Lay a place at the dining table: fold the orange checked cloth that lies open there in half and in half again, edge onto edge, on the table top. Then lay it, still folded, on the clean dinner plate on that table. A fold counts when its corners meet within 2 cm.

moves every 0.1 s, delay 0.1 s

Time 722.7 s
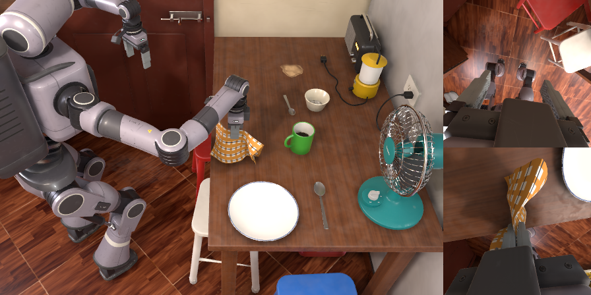C548 R514761502500600500499500400006e469714446 L422743585500600500571500430094e362697622

hold
R500502511497500500500
R500504523494500500500
R500506529493500500500
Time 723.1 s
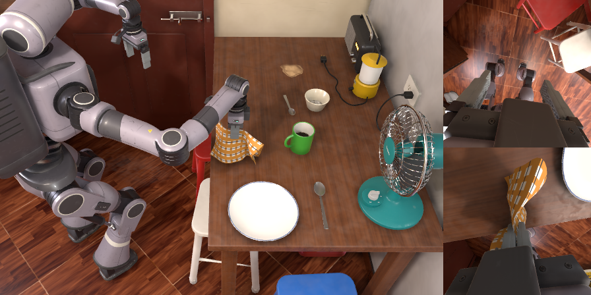C548 R514761503500600498499498400006e470714448 L422743584500600500571500430094e362697622

R501507529493500500500
R501509529492500500500
R500511529492500500500
R500513527492500499500
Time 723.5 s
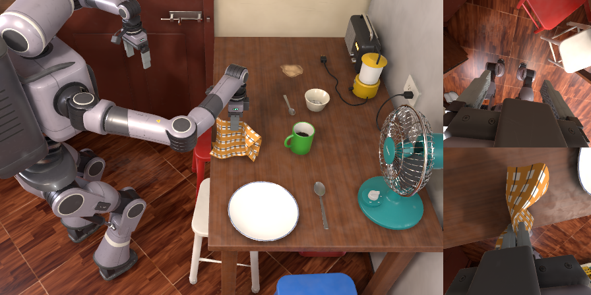C548 R514764516499599487499487401006e475716463 L422743584500600500571500430094e362697622

R501514526492499499500
R501516526492499500500
R500517525492500500500
R500519523492500500500
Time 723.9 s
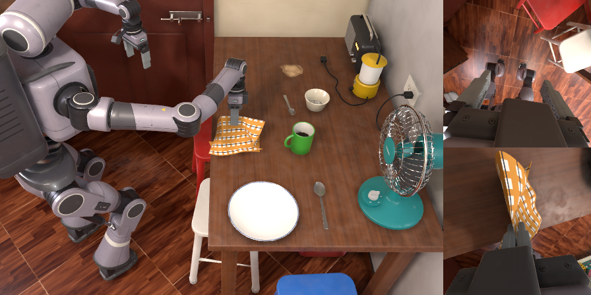C548 R514770527499597475500475403006e476718480 L422743585500600500571500430094e362697622

R500521522492500499500
R500522520492500499500
R501523519492500500500
R501522516492500500500
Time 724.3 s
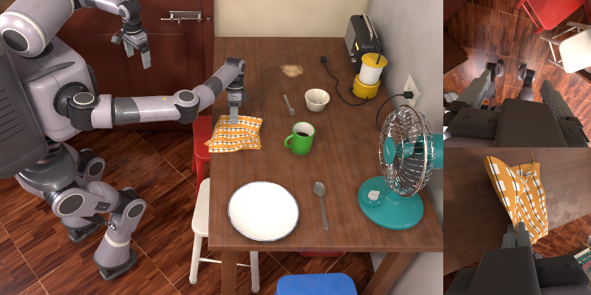C548 R514780538499593462499462407006e471722503 L422743585500600500571500430094e362697622

R500520513493499499500
R500512507496499499500
hold
hold
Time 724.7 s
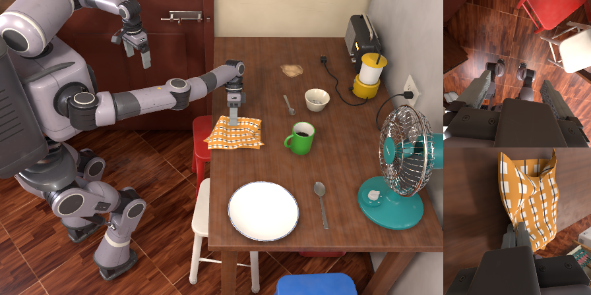C548 R514787542500589454500454411006e465725515 L422743585500600500571500430094e362697622

R501500500500500500500
hold
hold
hold
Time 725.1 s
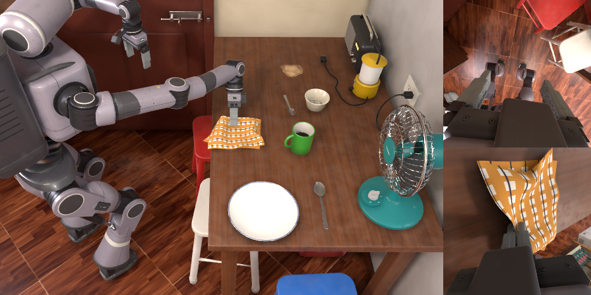C548 R514787542500589454500454411006e464725516 L422743585500600500571500430094e362697622

hold
R498492498
R495484497
R493480496
R490482496
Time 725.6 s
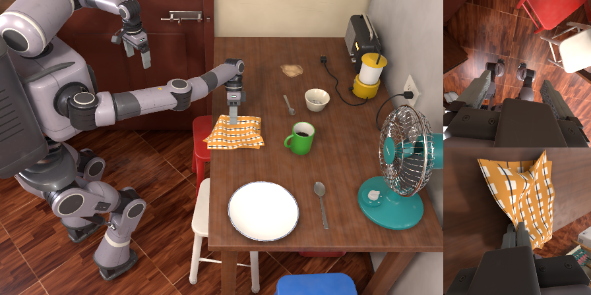C548 R513784541500589454500454411006e467723512 L422743585500600500571500430094e362697622

R486486496
R483490497
R481496500e505496487
R481503502e503497492
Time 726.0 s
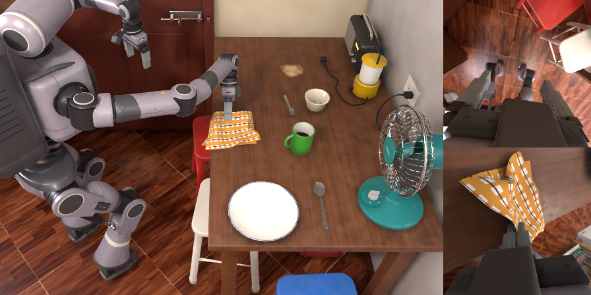C548 R508778540500589455500455411006e472721503 L422743585500600500571500430094e362697622

R484510504e501501500
R488515506
R492517507
R495517507
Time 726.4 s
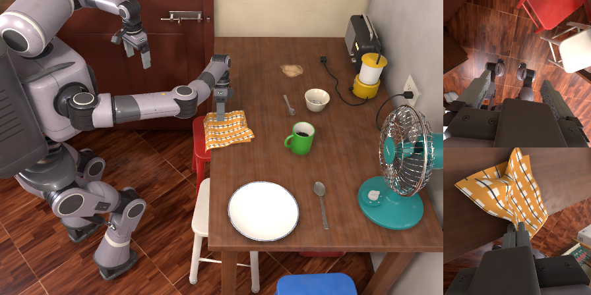C548 R501781541500589455500455411006e472721501 L422743585500600500571500430094e362697622

R499511504
R500504501
hold
hold
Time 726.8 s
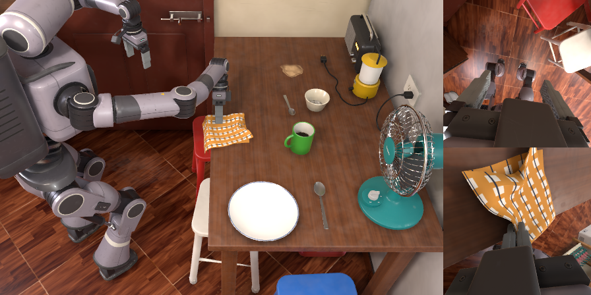C548 R500786543500589454500454411006e471724504 L422743585500600500571500430094e362697622

hold
hold
hold
hold
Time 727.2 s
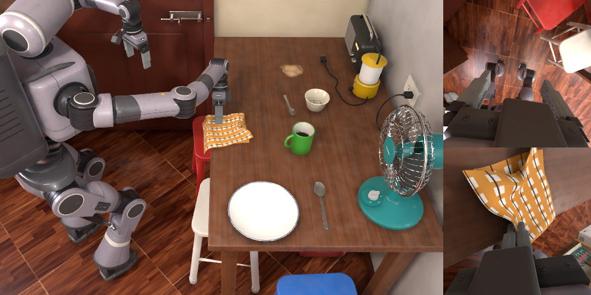C548 R500786543500589455500455411006e471724504 L422743585500600500571500430094e362697622

hold
hold
hold
hold
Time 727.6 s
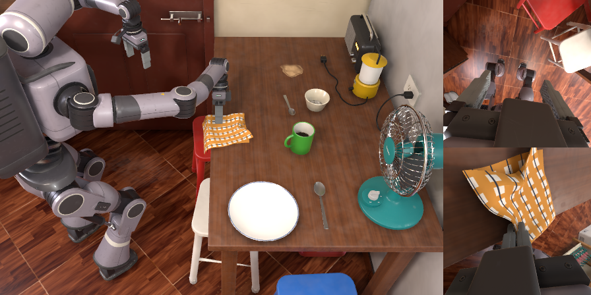C548 R500786543500589455500455411006e471724503 L422743585500600500571500430094e362697622

hold
hold
R506501501
R511503501
R514503501
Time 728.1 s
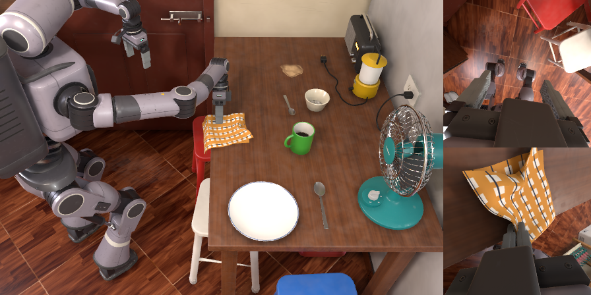C548 R501786543500589455500455411006e471724504 L422743584500600500571500430094e362697622

R514502501
R514501501
R513501500
R514501500
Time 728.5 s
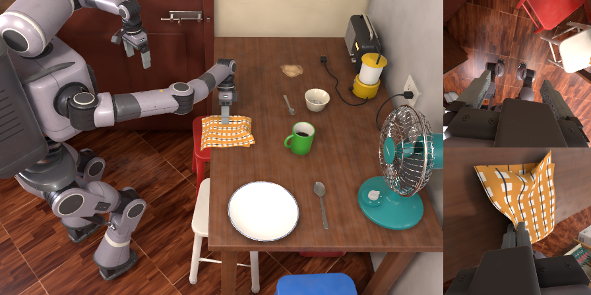C548 R506787544499589454500454411006e468724509 L422743585500600500571500430094e362697622

R514501501
R515500501
R513500500
R507499499e484501523
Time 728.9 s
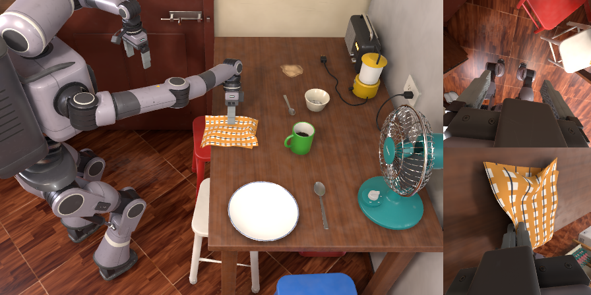C548 R512787544499589454500454411006e464724518 L422743585500600500571500430094e362697622

hold
hold
hold
hold
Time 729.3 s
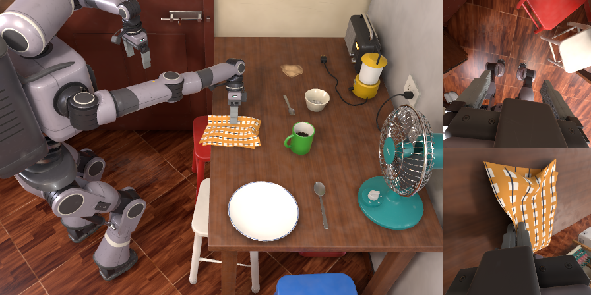C548 R514787543499589454500454411006e460725524 L422743584500600500571500430094e362697622

hold
R501501502502500500500e504499495
R502501505504500500500e507498488
R502500506505500500500e509498487
R502500506506500500500e509498487
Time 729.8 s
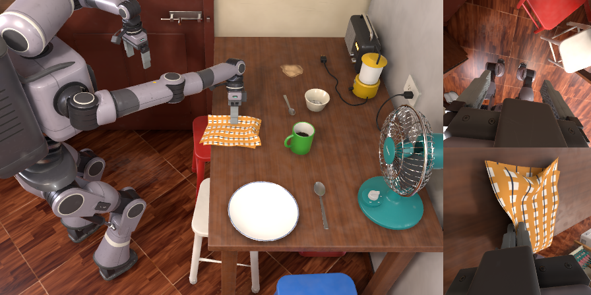C548 R515787544500590457500457410006e461724521 L422743585500600500571500430094e362697622

R502500506506500500500
R501500505506501500500
R501501506505500500500
R502500507505500499519
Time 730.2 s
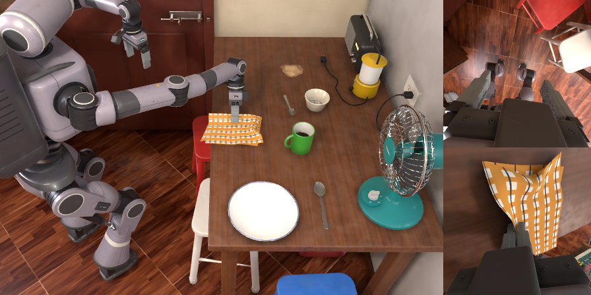C548 R515787547500594465499465406006e465723516 L422743585500600500571500430094e362697622

R501500506
hold
hold
hold
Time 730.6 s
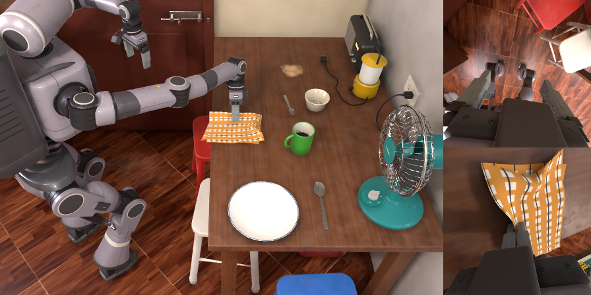C548 R516787549500595469499469405006e465723516 L422743585500600500571500430094e362697622

hold
hold
hold
R500498501
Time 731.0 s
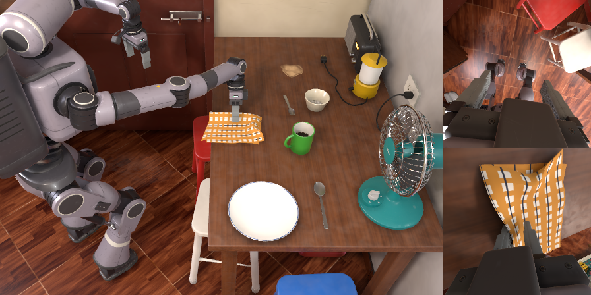C548 R516787549500595469499469405025e465723516 L422743585500600500571500430094e362697622

R499488505
R497477510501501500500
R493471512503505498500
R490471510505509495500
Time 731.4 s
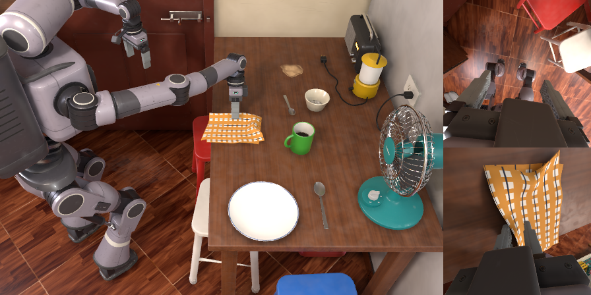C548 R515782551500595469499469405025e465721516 L422743585500600500571500430094e362697622

R488478503507514492500
R486486498509517491500
R484493493511519490500
R482496489512521489500
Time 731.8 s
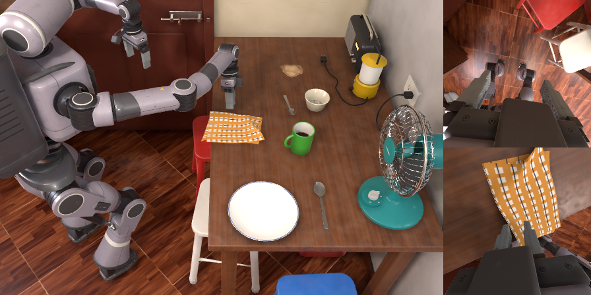C548 R510772553506597479478480404025e472717502 L422743585500600500571500430094e362697622

R481498486512522488500
R481499486512522488500
R482500486512522488500
R482501486512523488505
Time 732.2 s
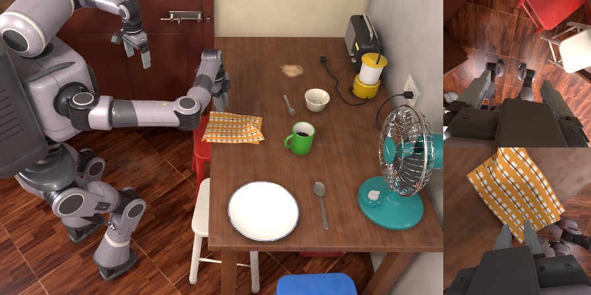C548 R503771548519598492448503415025e476718482 L422743585500600500571500430094e362697622

R482501486512522488500
R482501486512522488510
R482500486512522488500
R482500485512522488506
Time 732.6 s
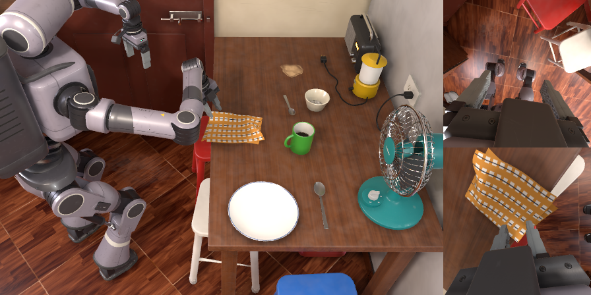C548 R495771542536593501427529439035e475719469 L422743585500600500571500430094e362697622

R483501485512522488500
R483502486512523488505
R483503487512523488500
R482504487512522488508
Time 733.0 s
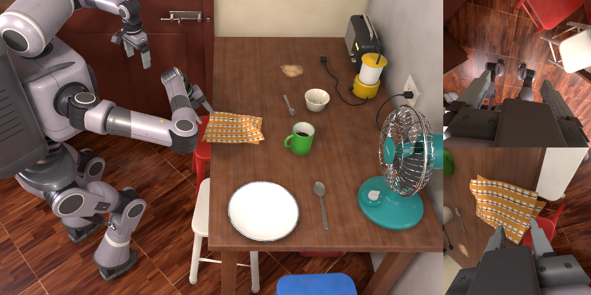C548 R487771536553585503419551472046e474722464 L422743584500600500571500430094e362697622

R480509486510517484500
R478515485505510479505e501514516
R481516488502504479500e502510521
R489513493501501484500e501507519
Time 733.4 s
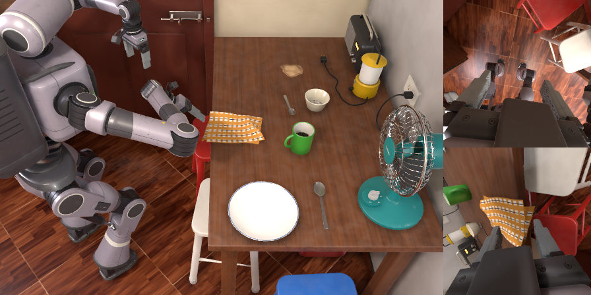C548 R479775529572570499430572499059e474727467 L422743584500600500571500430094e362697622

R494513496500500489500e502501520
R494514497500500491500e504489531
R494514498500500490500e505475548
R499513496499500489500e502477548
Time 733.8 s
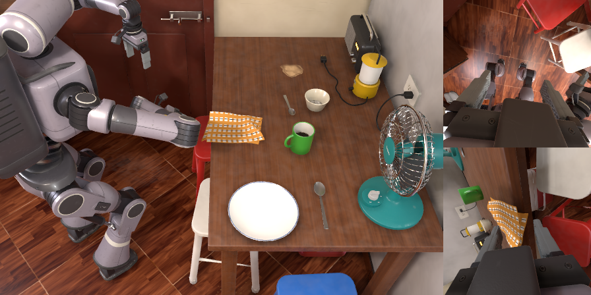C548 R475781527584554500446584501059e475727478 L422743584500600500571501430094e362697622

R505515495499501490500e497491536
R504514496499501494500e496501522
R501508499
R500502500500500500500
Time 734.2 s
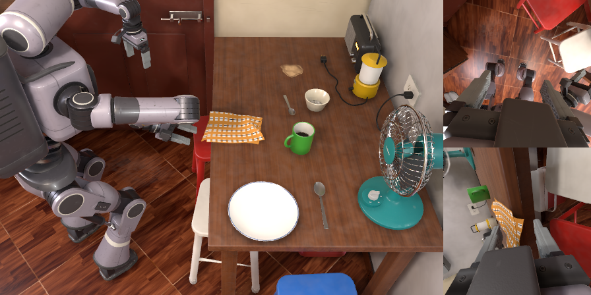C548 R475787526591542499458591500059e474722494 L422743584500600500571500430094e362697622

hold
hold
R503501496
R508503489500500501491
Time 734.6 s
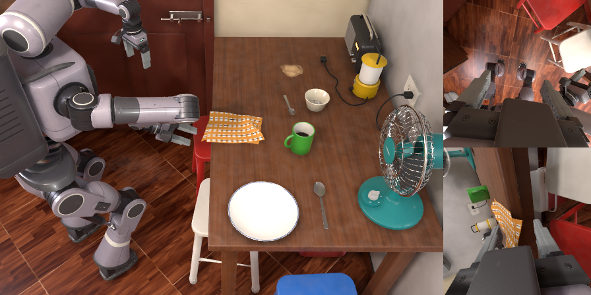C548 R475788526591542499458591500059e474722494 L422743585500600500571500430094e362697622

R514504487
R519503491500499500484
R522502495
R522502497500500500478
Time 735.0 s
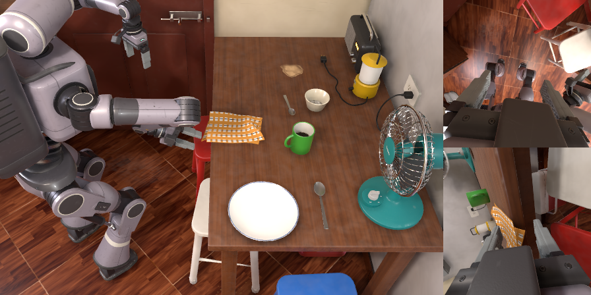C548 R481789522591542500458591500059e475720488 L422743585500600500571500430094e362697622

R521501499
R519501500
R514501500e501493496
Re500496501
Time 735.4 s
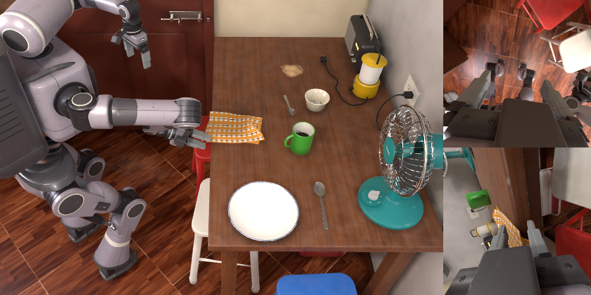C548 R490790521591542500458591500037e476717483 L422743585500600500571500430094e362697622

hold
R499500500500500500472
R500500500
hold
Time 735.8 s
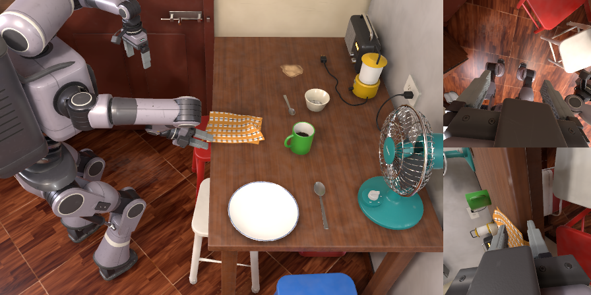C548 R492790521591542500458591500037e476716484 L422743585500600500571500430094e362697622

hold
R500500500500500500491
hold
R499501500500500501500
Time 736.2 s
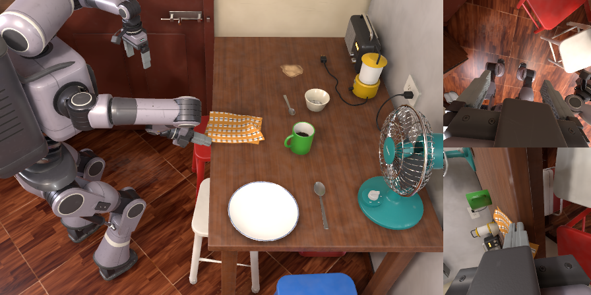C548 R492789521591542500458591500002e476715484 L422743585500600500571500430094e362697622

hold
hold
hold
R499496500
R498491500500501500500
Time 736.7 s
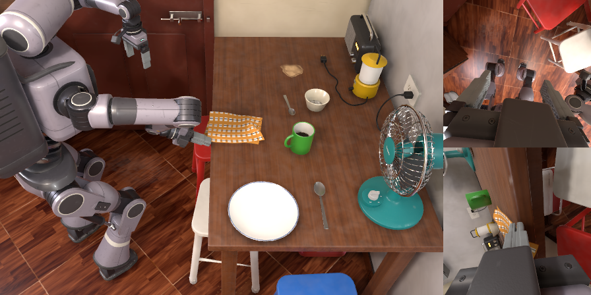C548 R492789521591542500458591500002e476715483 L422743585500600500571500430094e362697622

R497488501500503500500
R496490502500503500500
R494493504500504500500
R493496504500504500500
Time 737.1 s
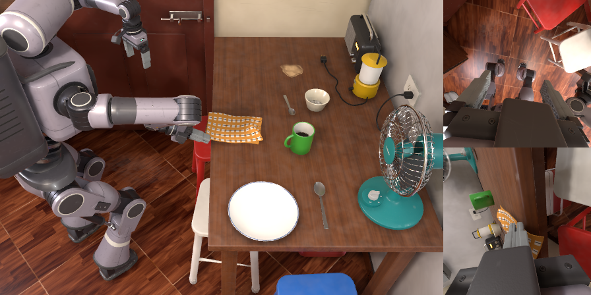C548 R490785522590543497457590501002e476714483 L422743585500600500571500430094e362697622

R493499504500504500500
R493501504500505500500
R494502505500505500500
R494504505500504500500
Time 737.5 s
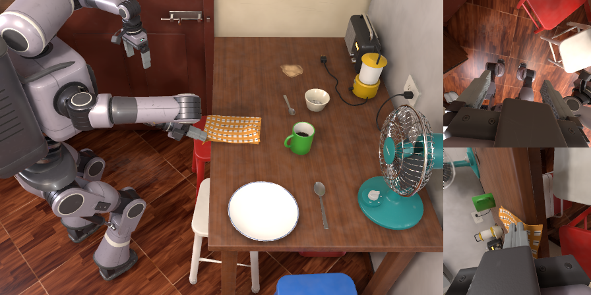C548 R487785523590543491457590504002e476715487 L422743584500600500571500430094e362697622

R495507504500504499500
R496509504500503500500
R498507502500502500500
hold
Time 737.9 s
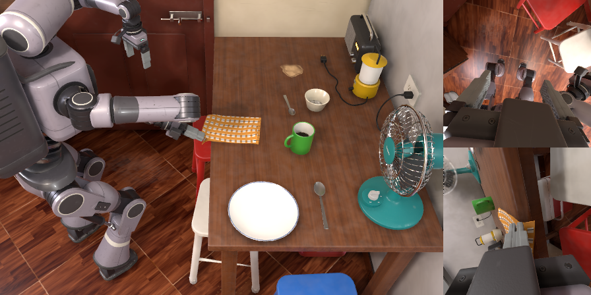C548 R485787525589542486458591506002e475719492 L422743585500600500571500430094e362697622

hold
hold
R500500500500500500517
hold
hold
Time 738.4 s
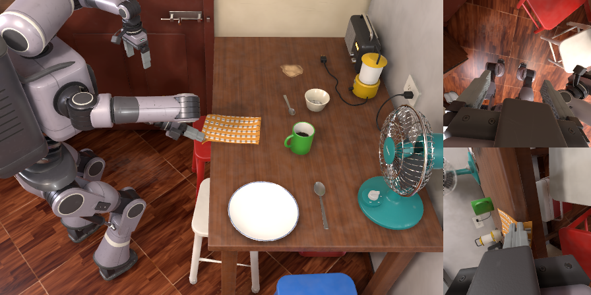C548 R485788525589542485458591507002e474720492 L422743585500600500571500430094e362697622

hold
hold
hold
R494498501
R482494503
